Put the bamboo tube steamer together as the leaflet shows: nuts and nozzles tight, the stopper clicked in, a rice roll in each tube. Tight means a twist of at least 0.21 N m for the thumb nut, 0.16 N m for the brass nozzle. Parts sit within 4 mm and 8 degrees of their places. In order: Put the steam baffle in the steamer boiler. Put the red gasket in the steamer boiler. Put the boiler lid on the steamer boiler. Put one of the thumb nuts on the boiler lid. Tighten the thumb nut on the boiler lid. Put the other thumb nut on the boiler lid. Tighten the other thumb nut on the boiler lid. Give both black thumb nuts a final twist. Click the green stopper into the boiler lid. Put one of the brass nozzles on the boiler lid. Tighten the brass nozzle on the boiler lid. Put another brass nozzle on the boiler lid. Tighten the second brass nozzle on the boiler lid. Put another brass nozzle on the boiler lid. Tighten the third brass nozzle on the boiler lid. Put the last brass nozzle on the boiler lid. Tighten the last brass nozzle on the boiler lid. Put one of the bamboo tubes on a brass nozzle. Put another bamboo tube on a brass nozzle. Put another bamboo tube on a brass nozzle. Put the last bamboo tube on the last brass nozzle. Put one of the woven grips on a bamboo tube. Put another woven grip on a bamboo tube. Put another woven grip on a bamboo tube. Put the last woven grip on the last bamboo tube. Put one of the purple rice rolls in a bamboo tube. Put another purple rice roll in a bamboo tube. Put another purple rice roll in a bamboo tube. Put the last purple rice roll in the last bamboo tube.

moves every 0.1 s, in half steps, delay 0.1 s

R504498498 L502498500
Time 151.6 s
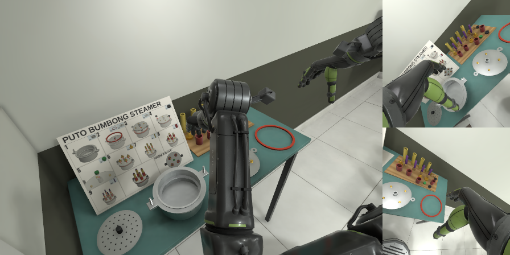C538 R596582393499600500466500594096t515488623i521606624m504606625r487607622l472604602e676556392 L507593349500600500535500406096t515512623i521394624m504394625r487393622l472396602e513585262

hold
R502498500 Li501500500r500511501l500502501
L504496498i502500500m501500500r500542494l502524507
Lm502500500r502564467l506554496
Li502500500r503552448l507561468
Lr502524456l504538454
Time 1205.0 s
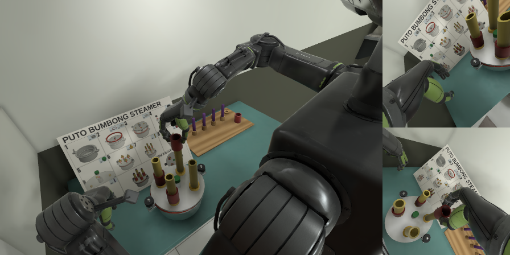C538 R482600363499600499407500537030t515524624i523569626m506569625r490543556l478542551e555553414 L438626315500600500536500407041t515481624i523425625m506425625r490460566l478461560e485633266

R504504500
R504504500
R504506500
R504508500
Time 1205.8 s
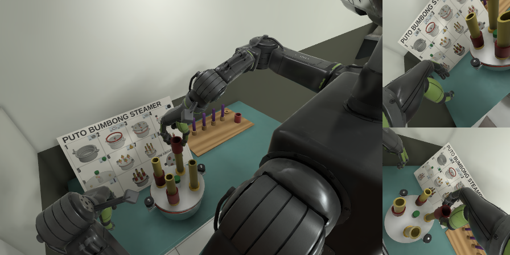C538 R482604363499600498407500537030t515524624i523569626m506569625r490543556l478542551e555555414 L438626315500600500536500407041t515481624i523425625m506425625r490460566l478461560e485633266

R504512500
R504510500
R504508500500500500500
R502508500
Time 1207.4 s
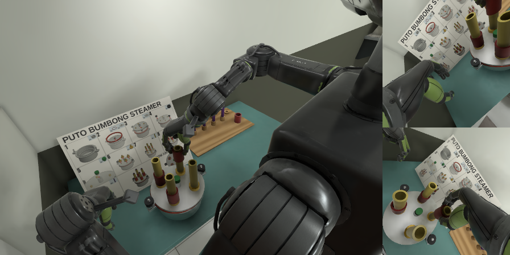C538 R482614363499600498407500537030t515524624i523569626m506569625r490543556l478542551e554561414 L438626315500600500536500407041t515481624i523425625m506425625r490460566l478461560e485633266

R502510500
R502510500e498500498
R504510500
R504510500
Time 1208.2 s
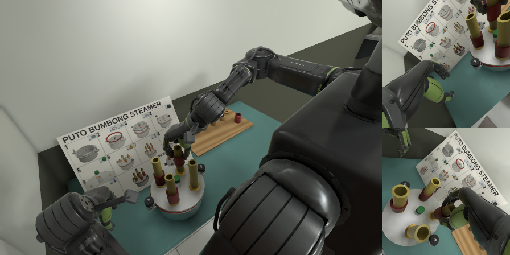C538 R482619363499600498407500537030t515524624i523569626m506569625r490543556l478542551e554563414 L438625315500600500536500407041t515481624i523425625m506425625r490460566l478461560e485633266

R504512500
R504510500
R504510500
R504510500
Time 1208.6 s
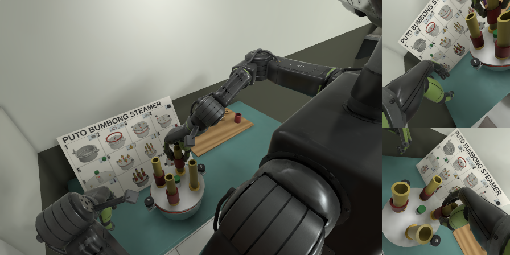C538 R482622363499600498407500537030t515524624i523569626m506569625r490543556l478542551e554565414 L438626315500600500536500407041t515481624i523425625m506425625r490460566l478461560e485633266

R502508500
R502508498
R502510498
R504508500
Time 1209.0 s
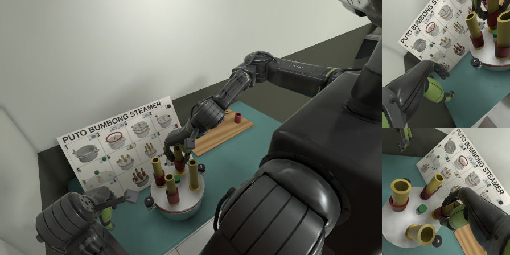C538 R482624363499600498407500537030t515524624i523569626m506569625r490543556l478542551e554567414 L438625315500600500536500407041t515481624i523425625m506425625r490460566l478461560e485633266

R504506500
R502504500t500509498i500493498
hold
R502500500
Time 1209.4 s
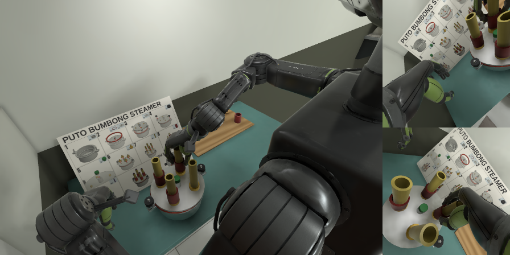C538 R482626363499600498407500537030t515524624i524569626m506569625r490543556l478542551e554568414 L438626315500600500536500407041t515481624i523425625m506425625r490460566l478461560e485633266

hold
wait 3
Rt501505499i499497499m500498499
Rt501500500i500499500m500499500
Rt500498500i500502500m500502500
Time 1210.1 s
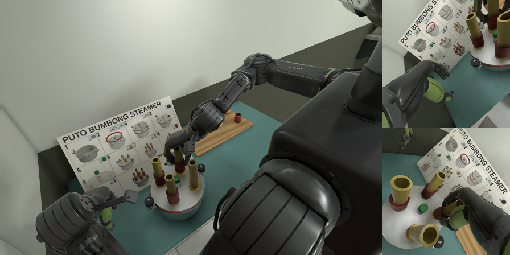C538 R482627363499600498407500537030t514524624i524568625m507569625r490543556l478542551e554568414 L438626315500600500536500407041t515481624i523425625m506425625r490460566l478461560e485633266

Rt500496500i500504500m500505500
Rt500492500i500509500m500509500r500499502l500499501
Rt500494500i500508500r500498505l500498505
Rt501496500m500504500r500499504l500499504
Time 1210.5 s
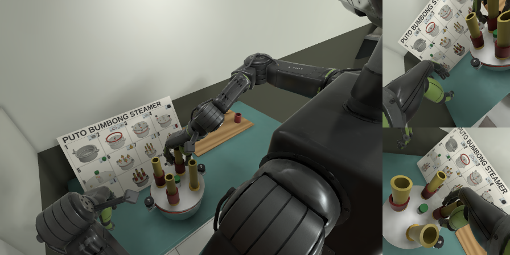C538 R482627363499600498407500537039t514519624i524573625m507574625r490543556l478542551e554568414 L438626315500600500536500407041t515481624i523425625m506425625r490460566l478461560e485633266

Rr500497504l501498504
Rt501500500i499500500r500498504l501499504
Rl501499504
hold
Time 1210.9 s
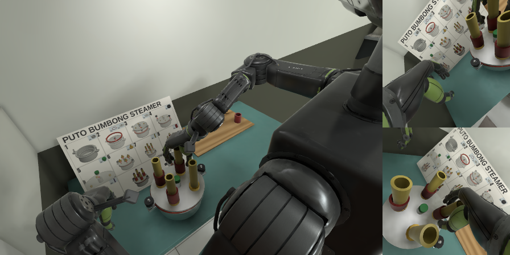C538 R482627363499600498407500537048t515515624i524578625m507578625r490540562l479539556e554568414 L438626315500600500536500407041t515481624i523425625m506425625r490460566l478461560e485633266

Rr500500502
Rl500500501
R504494498
R504486498r500501501
R504476498
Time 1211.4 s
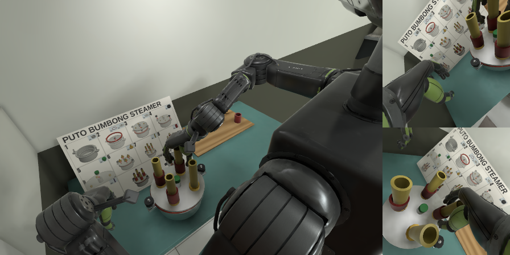C538 R482626363499600498407500537047t515516624i523578625m507578625r490540565l479539559e554568414 L438626315500600500536500407041t515481624i523425625m506425625r490460566l478461560e485633266

R504466500
R504460502e500472502
R502456502
R502452500
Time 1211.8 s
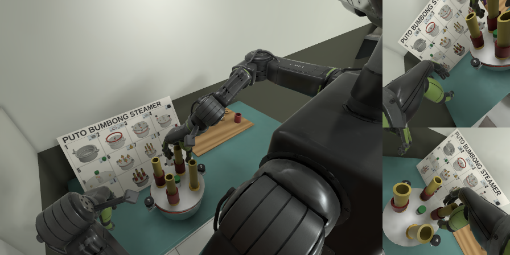C538 R482620363499600498407500537047t515516624i523578625m507578625r490540566l479539560e554564414 L438626315500600500536500407041t515481624i523425625m506425625r490460566l478461560e485633266

R502452500
R502452502
R502452500
R506452504
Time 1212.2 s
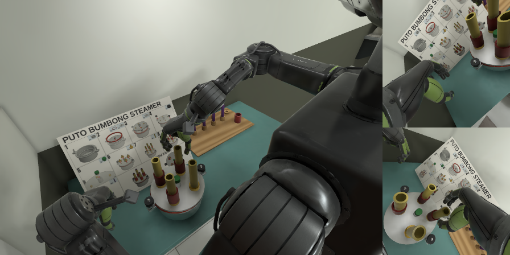C538 R482610363499600498407500537047t515516624i523578625m507578625r490540566l479539560e554559414 L438626315500600500536500407041t515481624i523425625m506425625r490460566l478461560e485633266

R515454513
R527464531500502500500e533476520
R544480550
R553492564500504500500t500499500i500501500m500501500
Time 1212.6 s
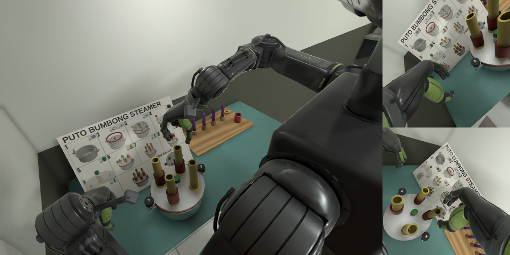C538 R484601366499600499407500537047t515516624i523578625m507578625r490540566l479539560e558554416 L438626315500600500536500407041t515481624i523425625m506425625r490460566l478461560e485633266

R555500569
R555502569500504500500
R555502567
R553504566502504498500e581502526
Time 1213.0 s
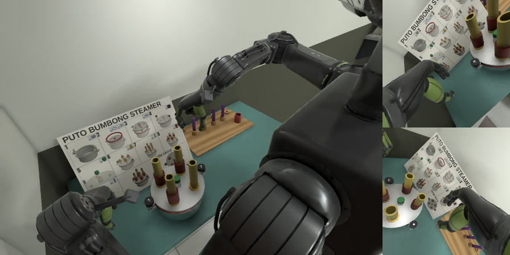C538 R495601381499600498408499540049t515515624i523579625m507579625r490540566l479539560e574555425 L438625315500600500536500407041t515481624i523425625m506425625r490460566l478461560e485633266

R553508568
R553514568500504500500
R553522568
R553526568500502500500
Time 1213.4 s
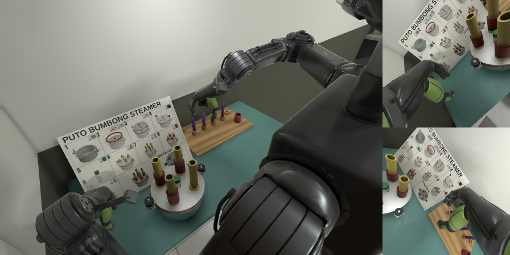C538 R506603395499600499409500542049t515515624i523579625m507579625r490540566l479539560e593557430 L438625315500600500536500407041t515481624i523425625m506425625r490460566l478461560e484634266

R553526568500504498500e582514502
R553524568
R551524566502502500500
R551524564502504500500
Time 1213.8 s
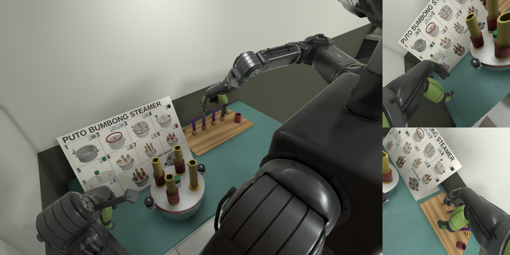C538 R518609410500600499410500544049t515515624i523579625m507579625r490540566l479539560e611561430 L438625315500600500536500407041t515481624i523425625m506425625r490460566l478461560e485633266

R551524564500504500500
R549524564
R551526564500502500500
R551526564500504500500
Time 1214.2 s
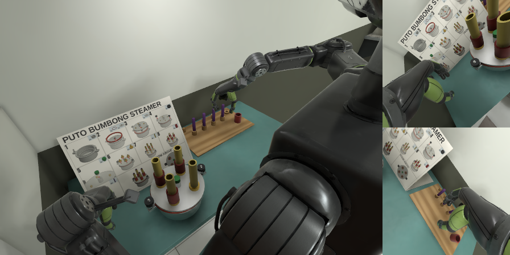C538 R528614424499600499411500546049t515515624i523579625m507579625r490540566l479539560e626564427 L438625315500600500536500407041t515481624i523425625m506425625r490460566l478461560e485633266

R549526566
R549524566500504500500
R549524564e537498484
R549524564502504500500
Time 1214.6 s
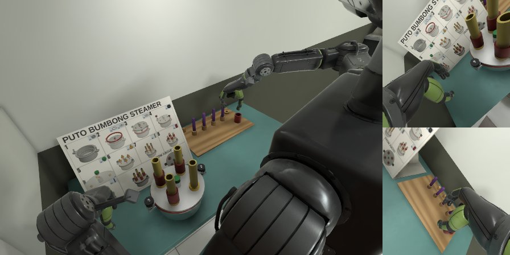C538 R539620438500600499412500548049t515515624i523579625m507579625r490540566l479539560e637566423 L438625315500600500536500407041t515481624i523425625m506425625r490460566l478461560e485633266

R549522564
R551524564500502500500
R549528566500504500500
R537534556
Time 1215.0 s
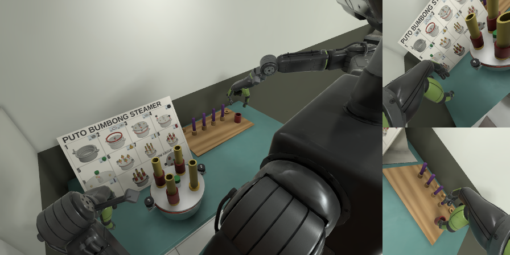C538 R550626452500600499413500549049t515515624i523579625m507579625r490540566l479539560e643567420 L438625315500600500536500407041t515481624i523425625m506425625r490460566l478461560e484634266

R518540537
R501544520
R494542508
R494536502
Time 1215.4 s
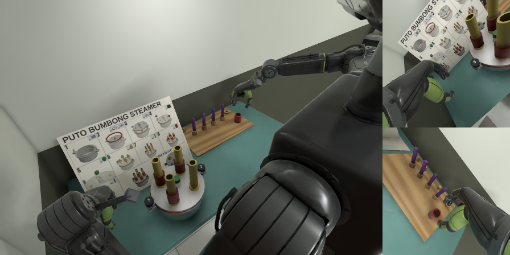C538 R554635462500600499414500551049t515515624i523579625m507579625r490540566l479539560e642569420 L438625315500600500536500407041t515481624i523425625m506425625r490460566l478461560e484634266

R498528500
R500520500
R500516500
R500514500
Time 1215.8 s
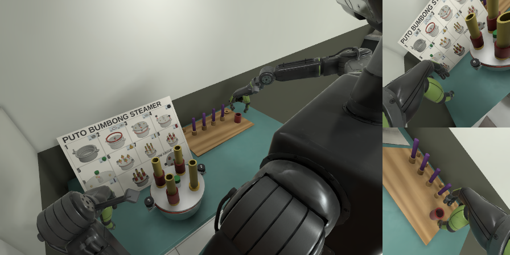C538 R553642463500600499414500551049t515515624i523579625m507579625r490540566l479539560e640571421 L438625315500600500536500407041t515481624i523425625m506425625r490460566l478461560e484634266

R500510498
R500506498
Re496494502
hold
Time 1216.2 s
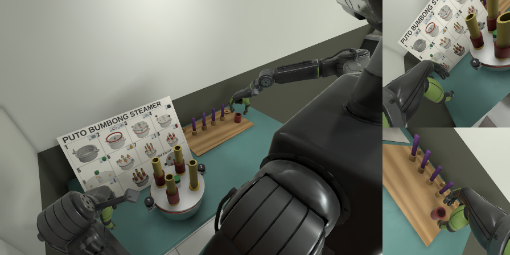C538 R553645463500600499414500551049t515515624i523579625m507579625r490540566l479539560e639572421 L438625315500600500536500407041t515481624i523425625m506425625r490460566l478461560e484634266

R500496498
hold
hold
hold
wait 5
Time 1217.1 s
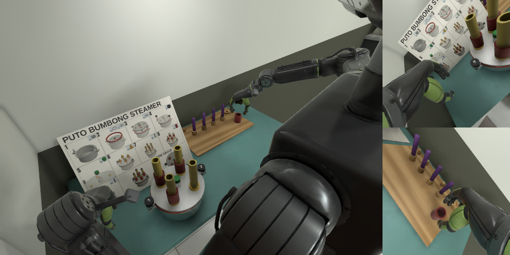C538 R553645463500600499414500551049t515515624i523579625m507579625r490540566l479539560e639571422 L438625315500600500536500407041t515481624i523425625m506425625r490460566l478461560e484633266

R500502498
R500506498
R500512496
R500518496
R500518498
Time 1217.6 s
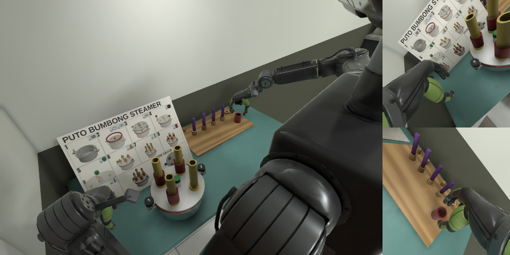C538 R553647463500600499414500551049t515515624i523579625m507579625r490540566l479539560e639571422 L438625315500600500536500407041t515481624i523425625m506425625r490460566l478461560e484633266

R500514498
R502510498
R502508498
hold
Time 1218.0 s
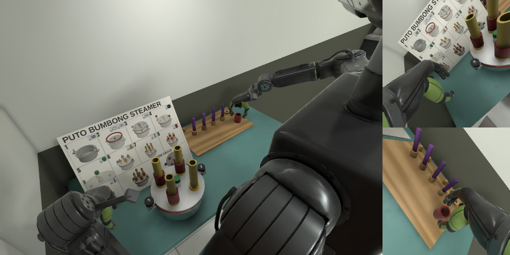C538 R553650463500600499414500551049t515515624i523579625m507579625r490540566l479539560e638572422 L438625315500600500536500407041t515481624i523425625m506425625r490460566l478461560e484633266

hold
hold
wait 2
Rt500512500i500488500m500488500
hold
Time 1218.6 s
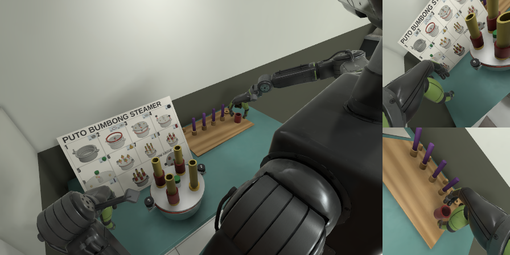C538 R553651463500600499414500551049t515515624i523578625m507579625r490540566l479539560e638573422 L438625315500600500536500407041t515481624i523425625m506425625r490460566l478461560e484633266

Rt500512500i500489500m500489500
Rt500503499i500499499m500499499r500500499
Rt501508498i500499499m499498498r500500497l500500498
Rt501510497i499498499m499497498l501500497
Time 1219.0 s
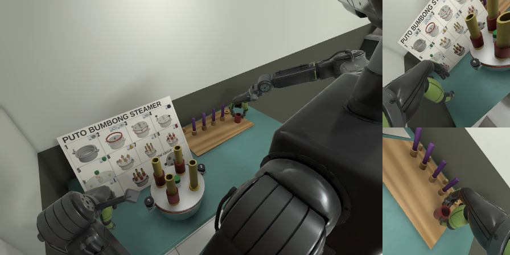C538 R553651463500600499414500551032t515523625i524569625m507570625r490540566l479539559e638573422 L438625315500600500536500407041t515481624i523425625m506425625r490460566l478461560e484633266

Rt501510498i499495500m500495499r500500497
Rt500509498i499495499m500494499r500500497l501501497
Rr500500497
Rr500500497l500500498
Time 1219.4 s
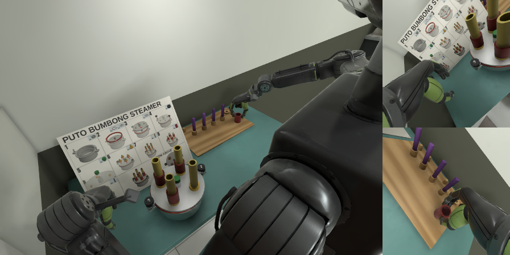C538 R553651463500600499414500551030t516525624i523569625m506570625r490540562l480539556e638573422 L438625315500600500536500407041t515481624i523425625m506425625r490460566l478461560e484633266

Rr500500497l500500498
hold
Rr500501497l500501498
R502492498
R502484498
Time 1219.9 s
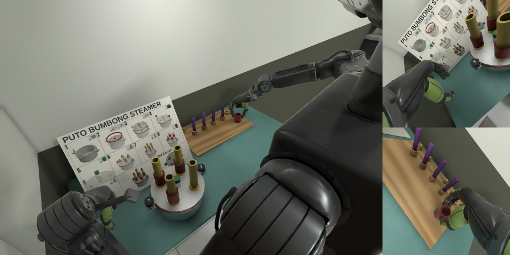C538 R553651463500600499414500551030t515524624i523569625m506570625r490541558l479540553e638573422 L438625315500600500536500407041t515481624i523425625m506425625r490460566l478461560e484633266

R500472498t499509498r499501499l500501499
R502464498
R502456496
R500450494r500501499l500501499
